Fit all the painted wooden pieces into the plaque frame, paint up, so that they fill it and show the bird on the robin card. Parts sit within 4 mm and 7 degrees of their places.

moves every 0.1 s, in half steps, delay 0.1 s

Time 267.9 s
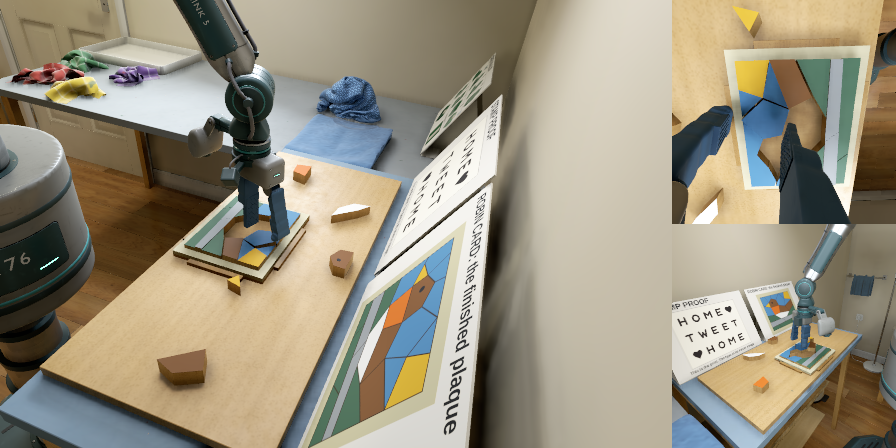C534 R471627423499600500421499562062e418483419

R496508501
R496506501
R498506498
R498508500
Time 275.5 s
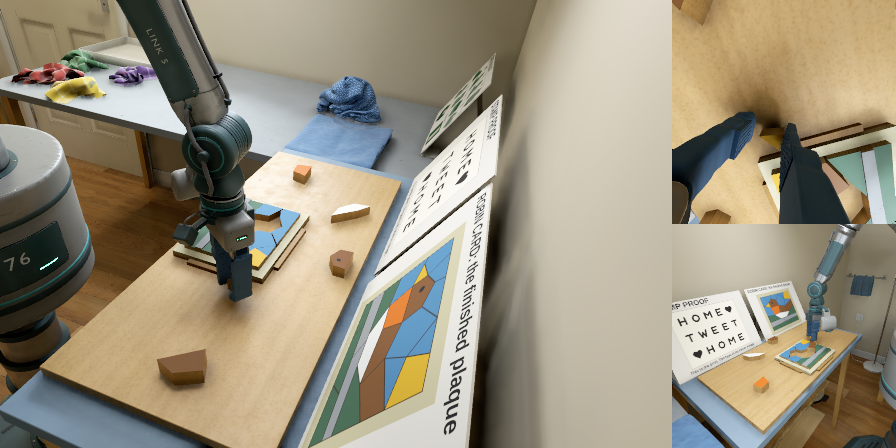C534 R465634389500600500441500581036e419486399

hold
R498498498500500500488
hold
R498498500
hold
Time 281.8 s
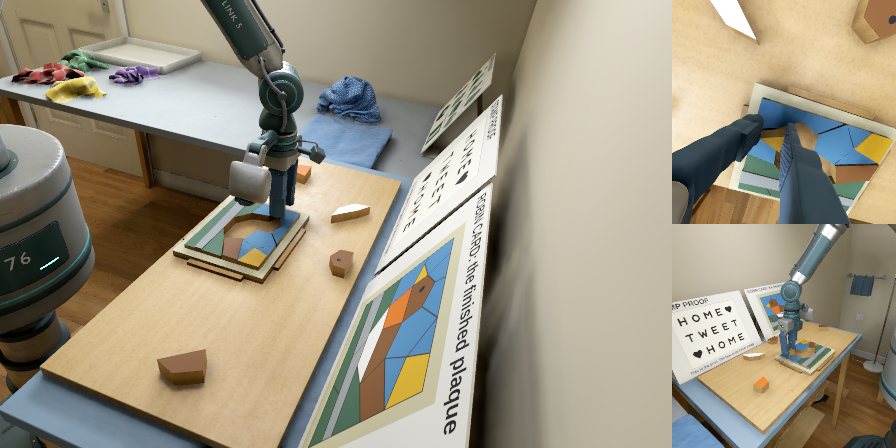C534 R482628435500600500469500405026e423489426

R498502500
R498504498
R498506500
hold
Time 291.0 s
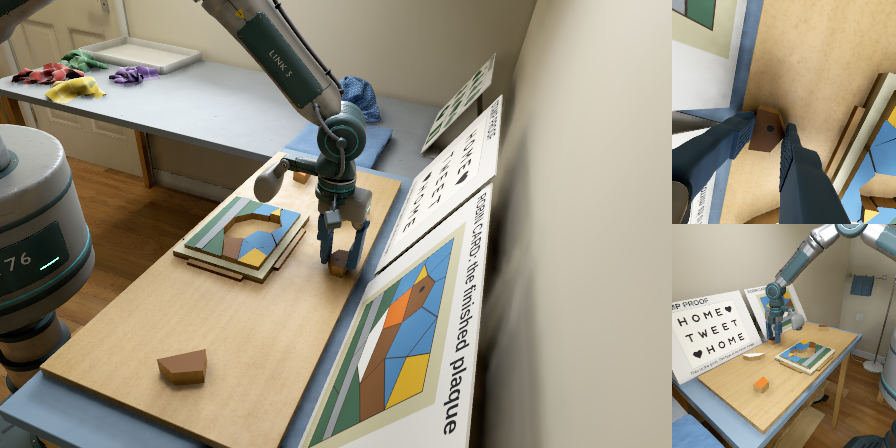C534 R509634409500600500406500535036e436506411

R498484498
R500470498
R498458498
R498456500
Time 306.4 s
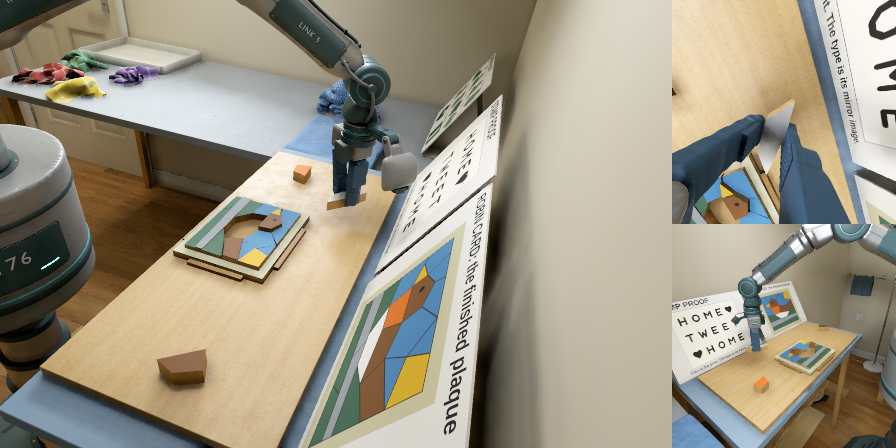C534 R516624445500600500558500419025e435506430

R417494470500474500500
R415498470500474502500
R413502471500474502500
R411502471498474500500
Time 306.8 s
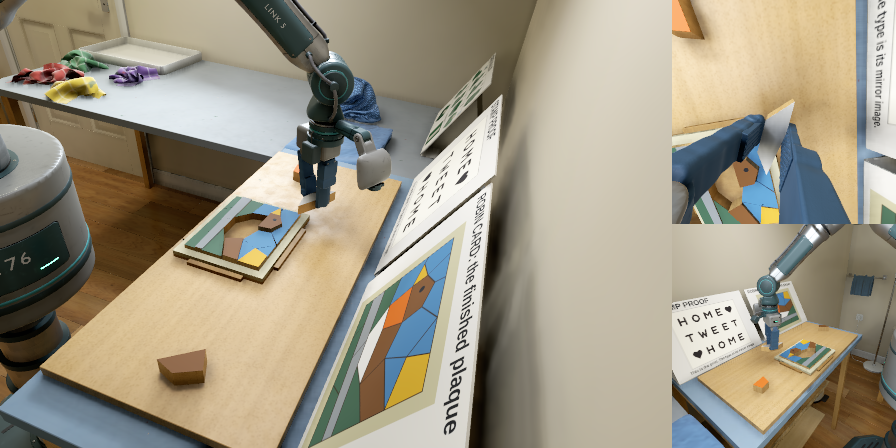C534 R499624439500600501573500431025e427494427

R409498473498474500500
R409496475500472502500
R413500473500474502500
R417504470500476502500
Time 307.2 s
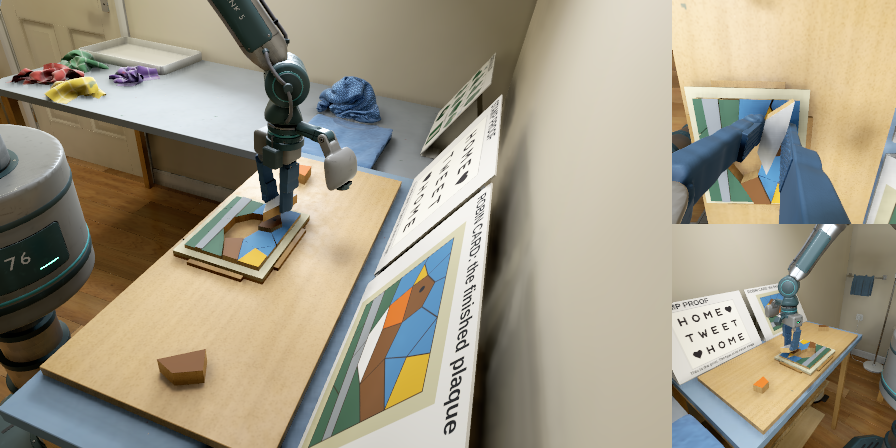C534 R480624434500600500585500447025e419485424

R425504473500478500500
R436502479500482500500
R458504488500488502500
R479506493500494502500
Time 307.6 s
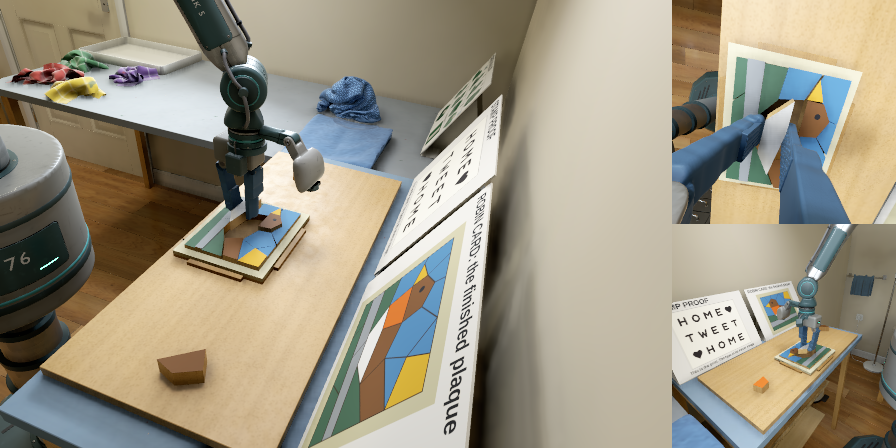C534 R466625429501600500592500460025e414481422

R493506497
R498502498
R498500500
hold
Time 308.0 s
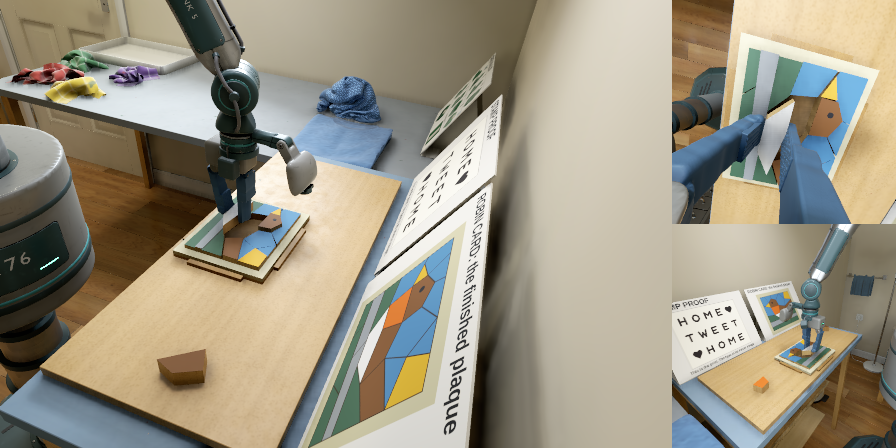C534 R465627428500600500592500462025e415481422

hold
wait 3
R500498502498500500500
R502498502
R502500502
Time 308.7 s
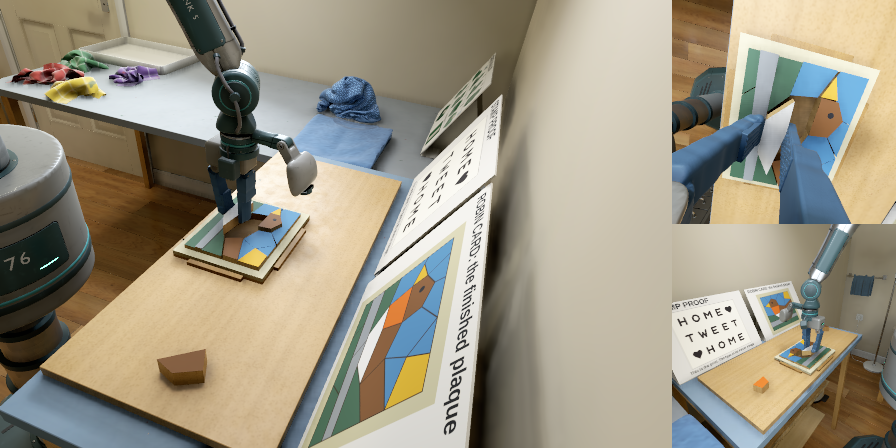C534 R465627428499600500592500462025e416482423

R500500498
R498502498
R498502500
R498502500
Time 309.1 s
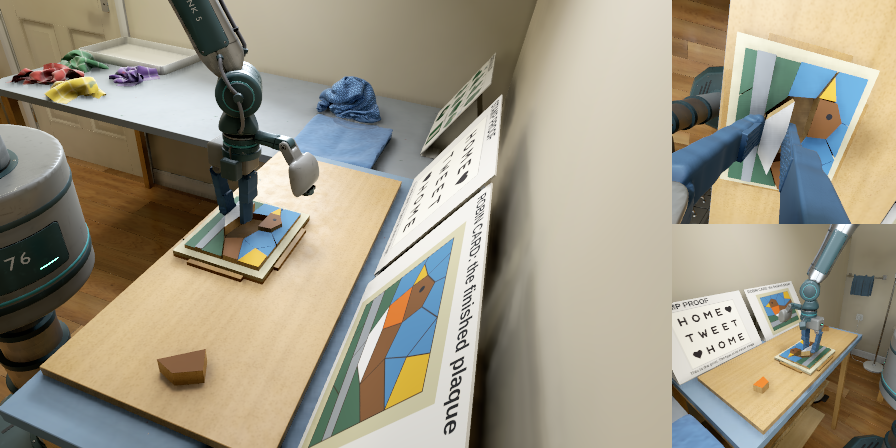C534 R466628428499600500592500461025e416482423

R498500500
hold
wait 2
R498500500
R498502500502498500500
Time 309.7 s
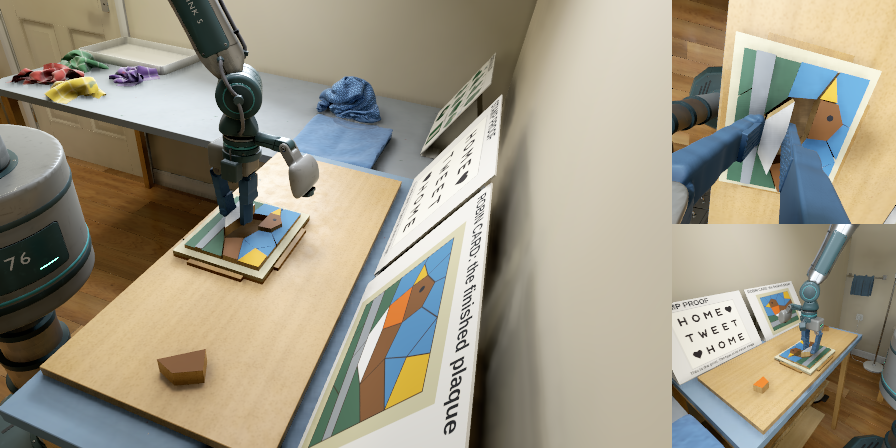C534 R466628429499600500592500461025e417483423

R498502498
R496502499
R496502499
R496502501500498498500
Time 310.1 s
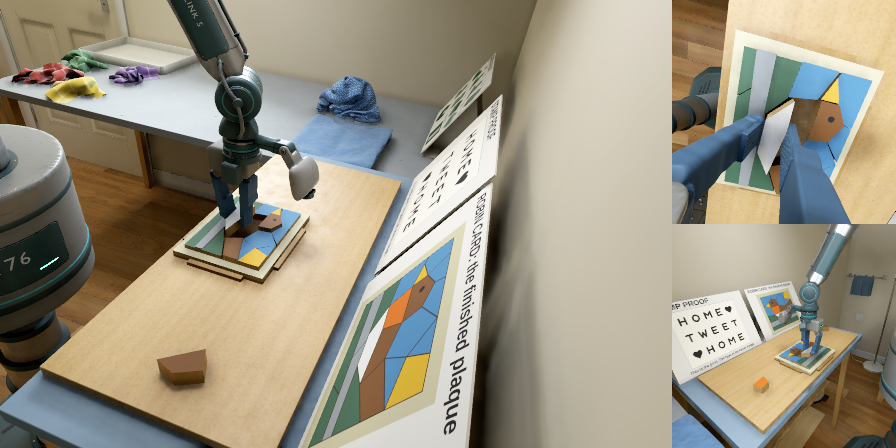C534 R466630428499600500593501462025e417483422

R496504501500496498500
R494504501500494500500
R496504501
R496500501500496500500
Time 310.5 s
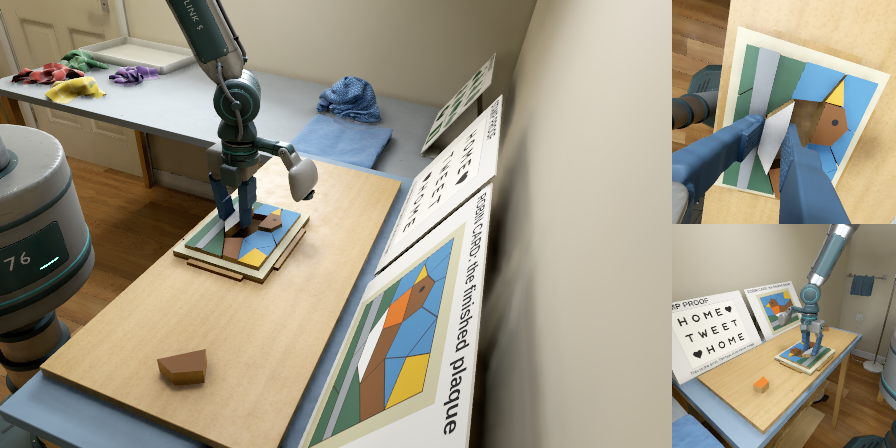C534 R465631429500600500594500465025e418484423

hold
hold
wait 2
R498498500500500500505
hold
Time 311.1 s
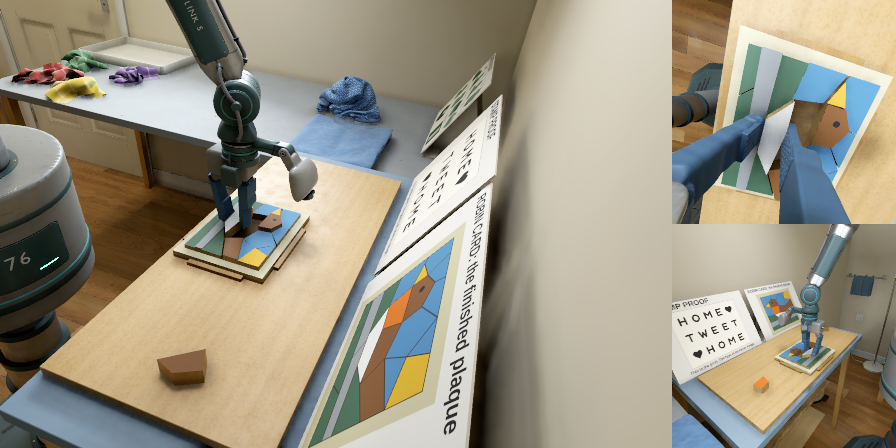C534 R465631429500600500594500466025e418484423

hold
hold
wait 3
R496496501
hold
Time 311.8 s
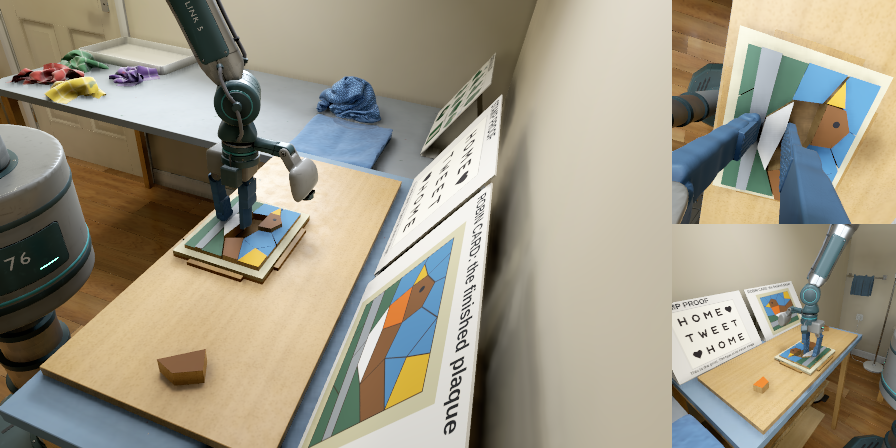C534 R465631429500600500594500466030e418484423

hold
R496498499
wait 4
R500496498
R500494498
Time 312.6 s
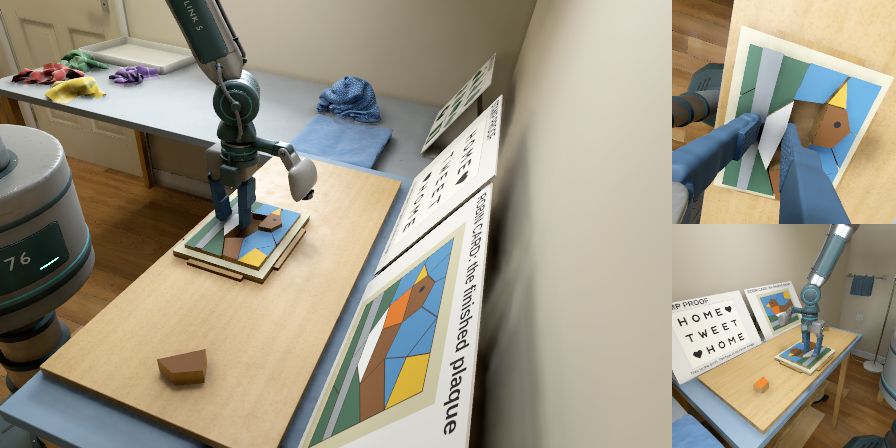C534 R465631429500600500594500466030e418484423

R500490498
R498480498
R498474498
R496472501
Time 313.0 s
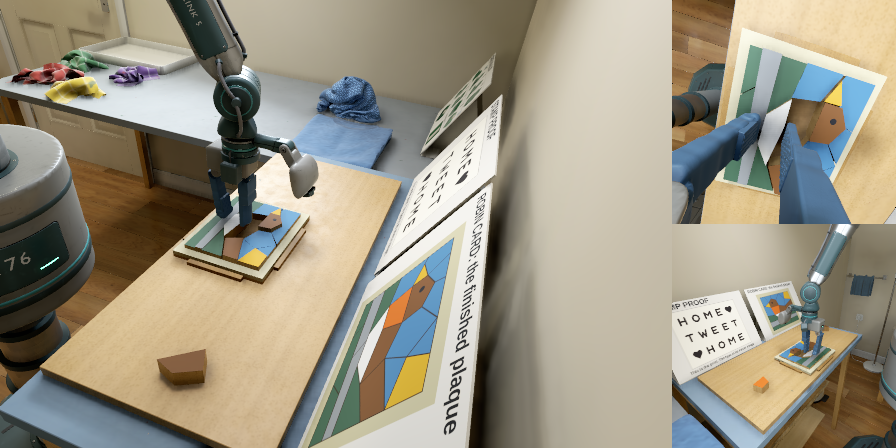C534 R465628429500600500594500466030e416482422

R496476501
R498484500
hold
R498496498
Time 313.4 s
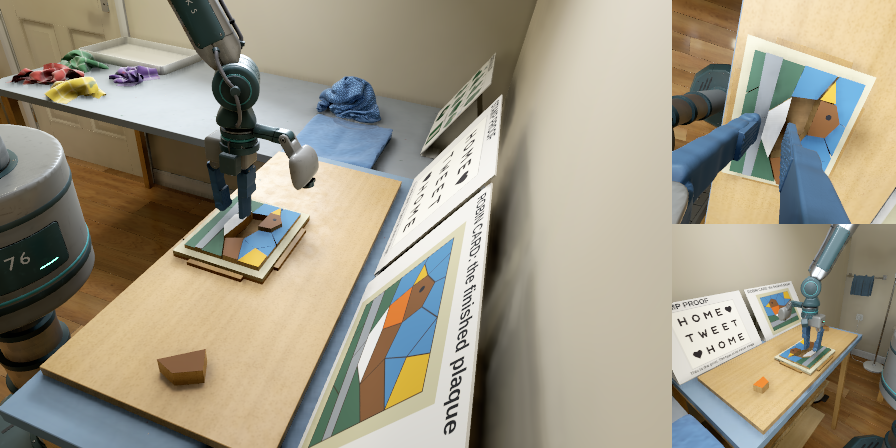C534 R465625429500600500594500466030e414480422

hold
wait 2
R498494498
R497490492500502500512
R495488479500506500500
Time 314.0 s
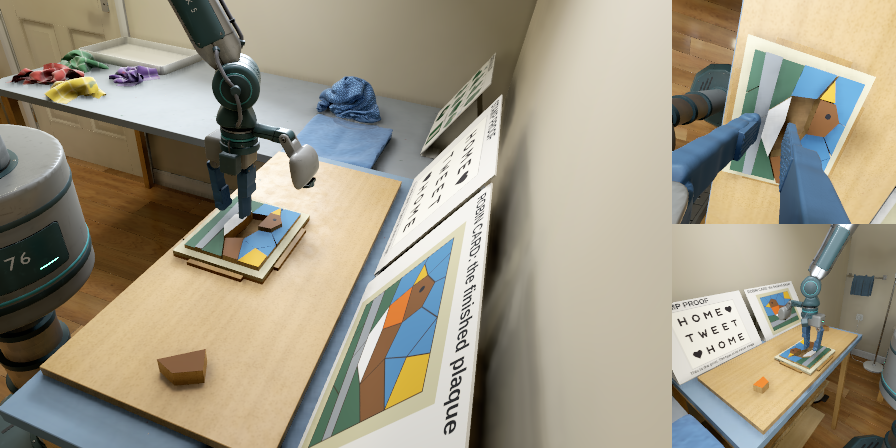C534 R465624428500600500594500466030e413480422

R494488462500512498500
R495492440500516498500
R497496424500520500500
R499502411500526500500
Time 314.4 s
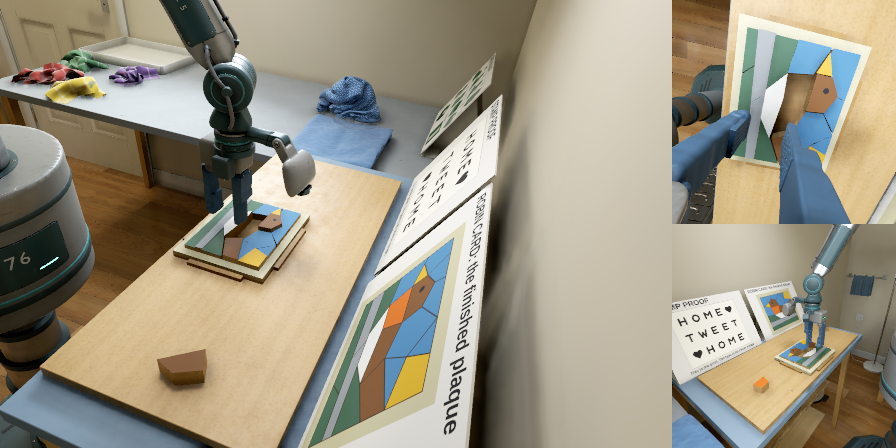C534 R464623417500600500590500456042e412478415

R498504405500528500500
R496500404498528500500
R496496404498528500500
R496496404498528500500
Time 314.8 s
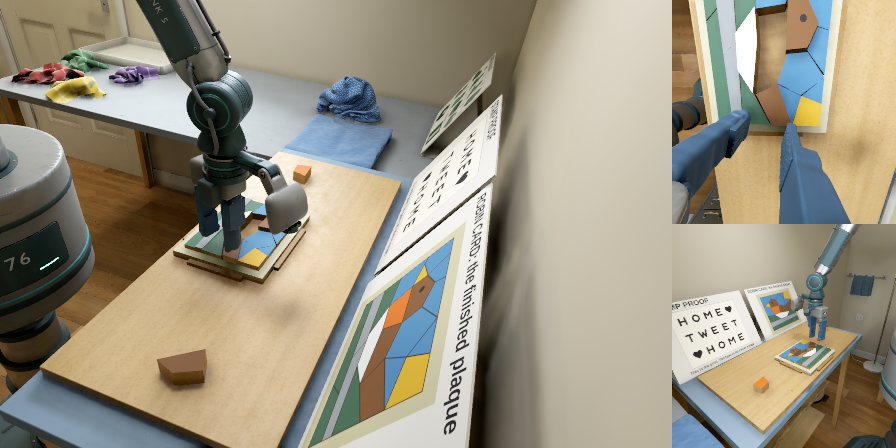C534 R464623397500600501579501438042e412479404

R496498404498528500500
R496498408498528500500
R496496408498528500500
R496496406498528500500
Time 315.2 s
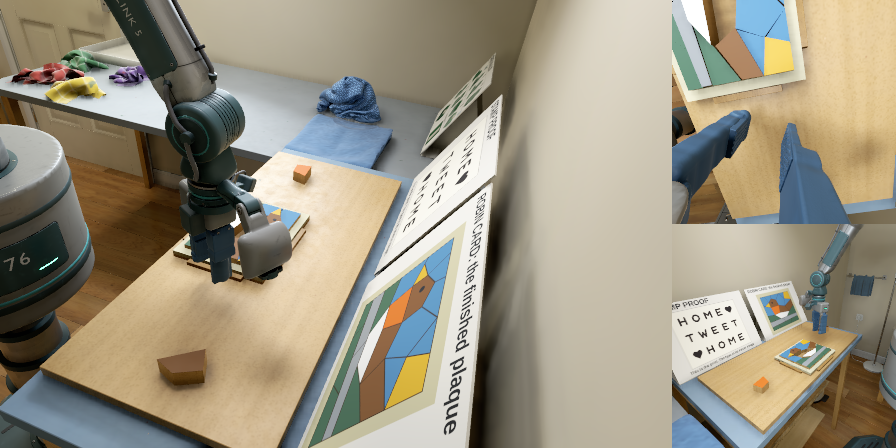C534 R464623377500600501564501423042e412481394

R498496403498528498500
R497496401498528498500
R498496403498526500500
R498500409498526500500
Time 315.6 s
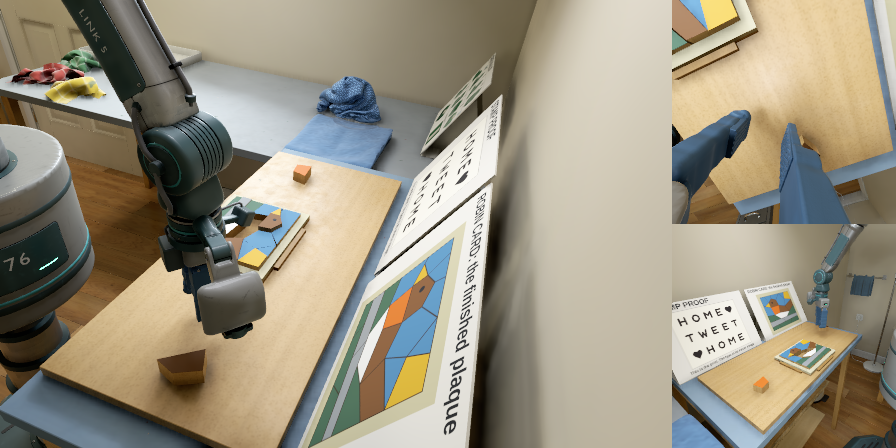C534 R464623356500600501547501412042e411484383

R498504421498524500500
R497506438498518500500
R495506456498512500500
R496508474498508500500
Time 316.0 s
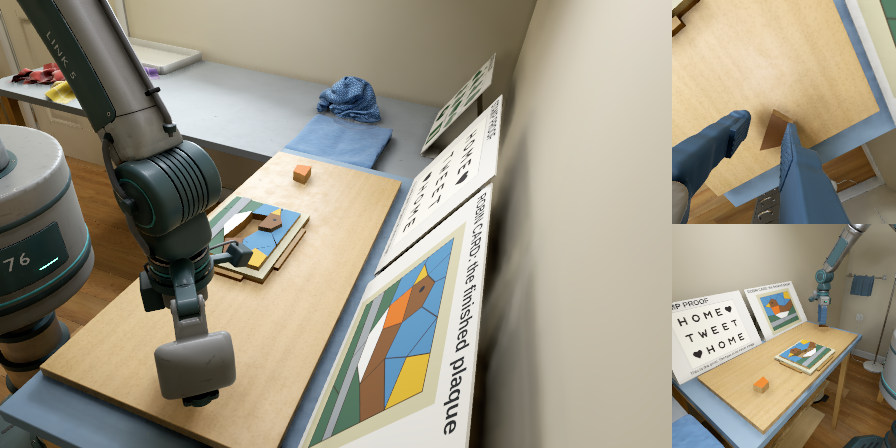C534 R463624343500600501535501406042e411487375

R496510488
R497510496
R498504498500500498500
R498500500
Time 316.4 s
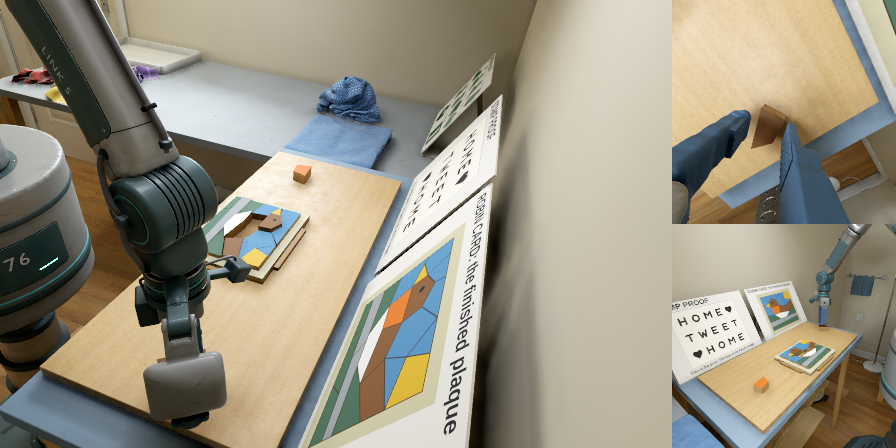C534 R463627341500600500533500406042e412489374

hold
R500500502
hold
R498498500
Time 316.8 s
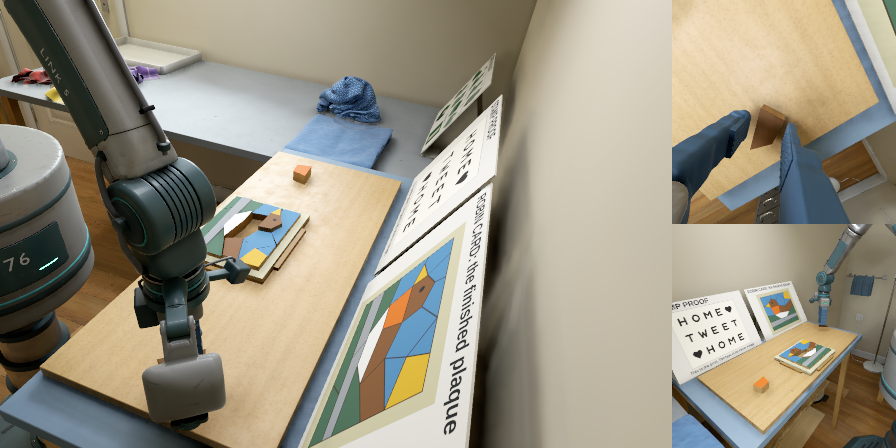C534 R463627341500600500533500406042e412489374

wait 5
R498498502
R499498504
hold
hold
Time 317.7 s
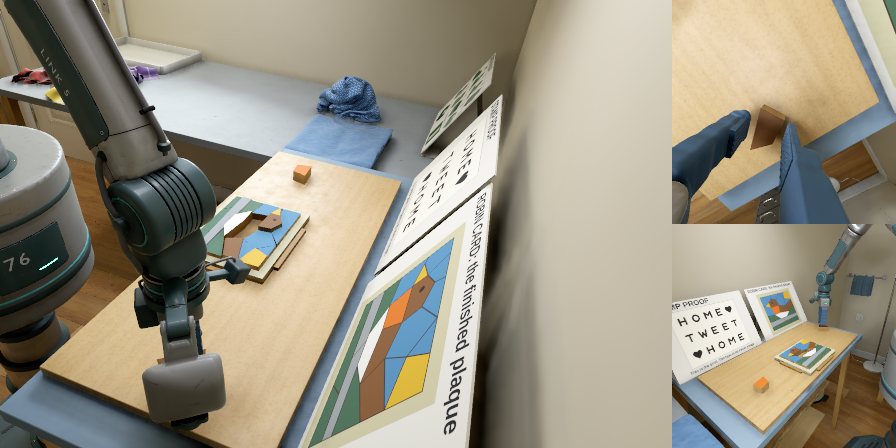C534 R463627341500600500533500406042e412489374

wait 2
R498500502
R498504502
R498510502
R500512502
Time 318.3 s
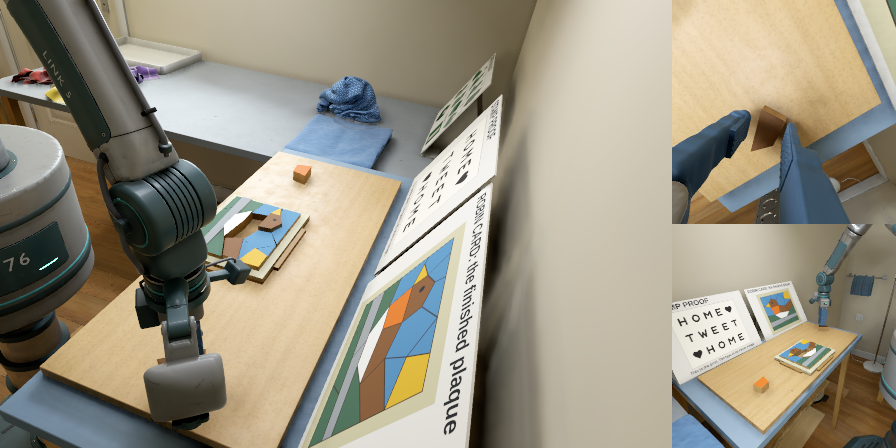C534 R463628341500600500533500406042e412490374

R500510502
R498508502
R496508501
R496510501
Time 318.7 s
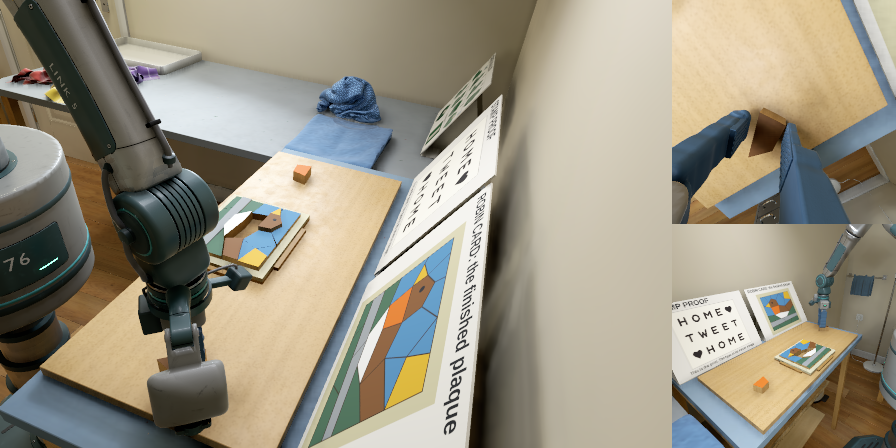C534 R463631341500600500533500406042e413491373

R498510500
R498508502
R498504502
hold
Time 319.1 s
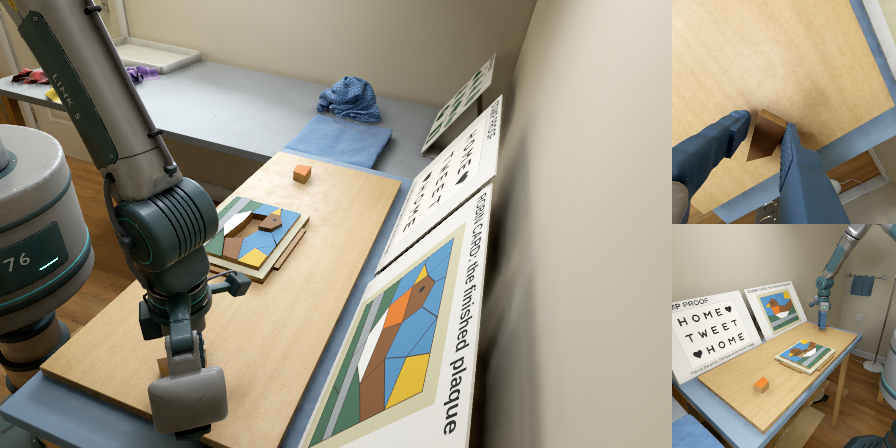C534 R463633341500600500533500406042e414492372

R498498500500500500489
hold
hold
hold
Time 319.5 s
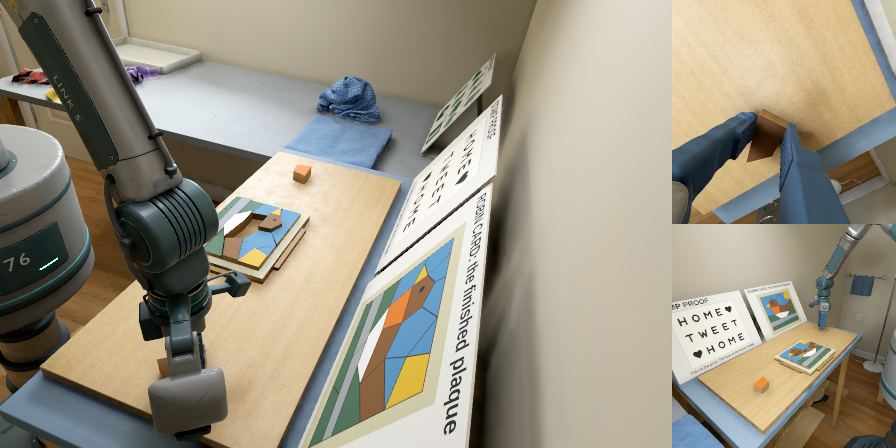C534 R463633341500600500533500406034e414492372

hold
R498498502500500500497
R498498502500500500497
R498498502500500500497
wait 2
R498492500
R498484500
R500474500
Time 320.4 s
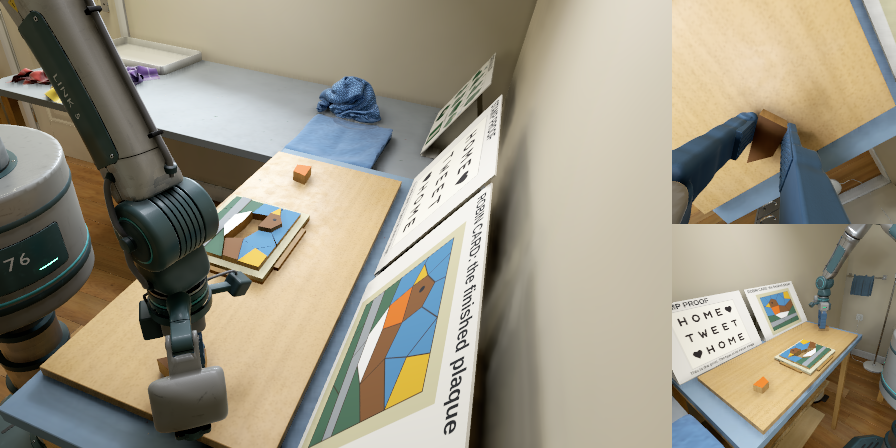C534 R463632341500600500533500406033e414492372

R498468502
R499464506
R500466512500498500500
R502474526500492500500
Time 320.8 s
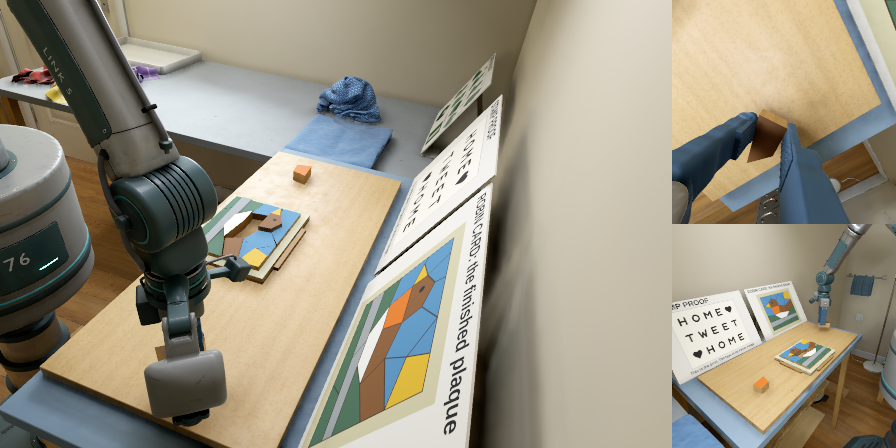C534 R463626342500600500533500406033e412489374

R502482542500488500500
R503490562500484500500
R502496579500480500500
R506498590500476500500
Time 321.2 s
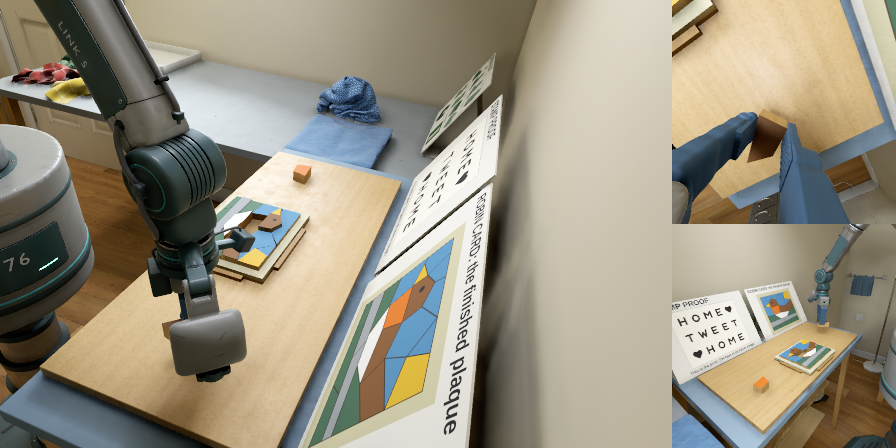C534 R464623354500600500544500410033e411484382

R508498592500474500500
R508498594500472500500
R506498594502474500500
R504496596502474500500
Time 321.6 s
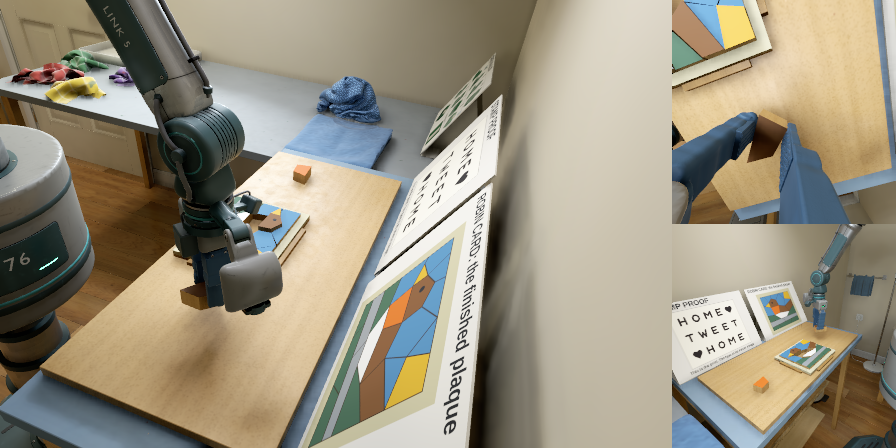C534 R466624372500600499559500419033e412482390

R504494596502474500500
R504496596502474500500
R503498599502474500500
R505496600502474500500
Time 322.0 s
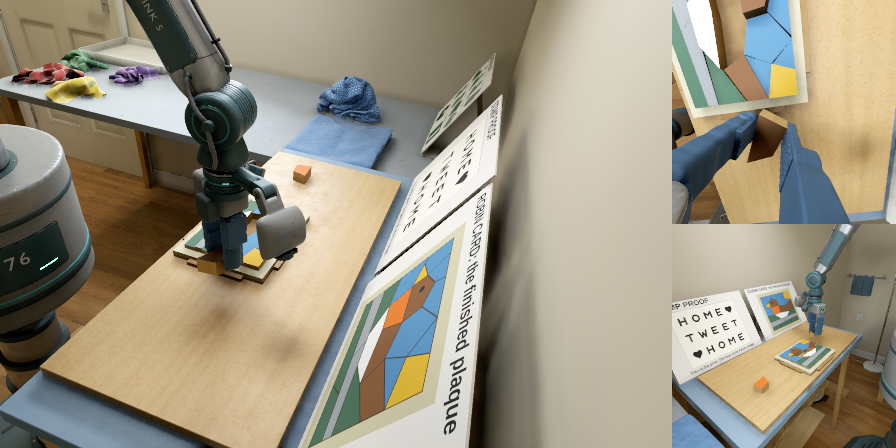C534 R467623392500600500573500432033e414481401

R509494600502474500500
R510494594502474500500
R511498583502476500500
R508500568502482500500
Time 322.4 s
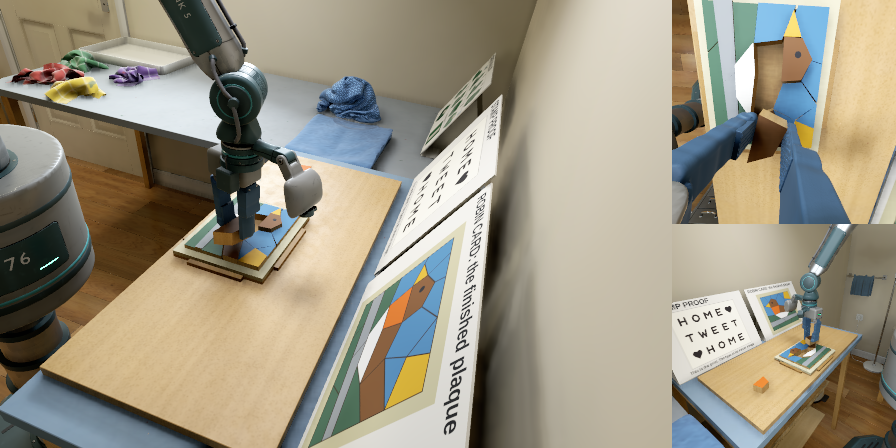C534 R470623414500600499586500449033e415480415

R506504552502486500500
R503504532502492500500
R500504516502496500500
R499502504
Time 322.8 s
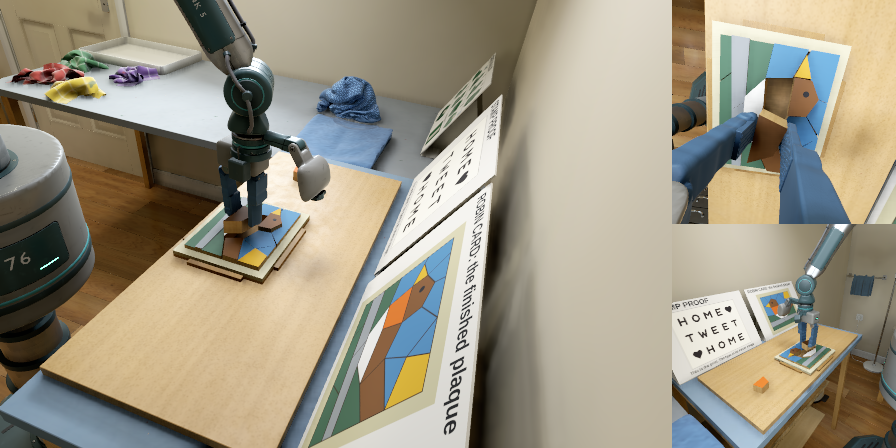C534 R471624422500600500589500454033e416482418

hold
R498498500
hold
R498498500
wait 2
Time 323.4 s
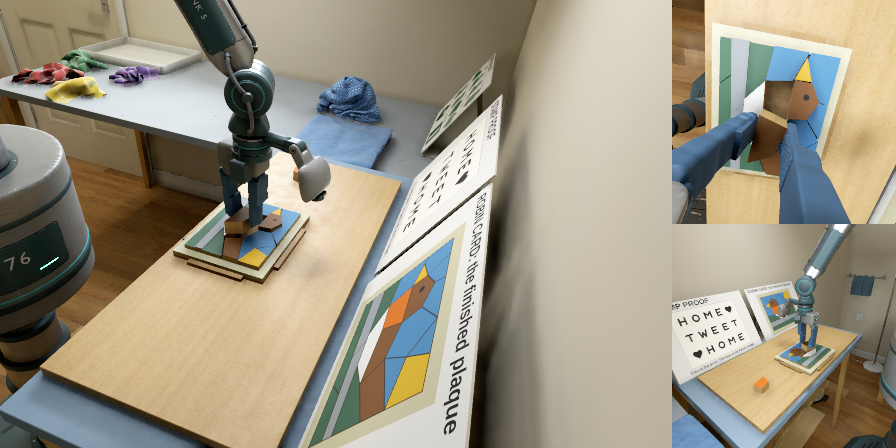C534 R471625422500600500589501455033e417482419

hold
hold
hold
R496496499
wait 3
R498500498
R496502499
R496504501498500498500
R496504501
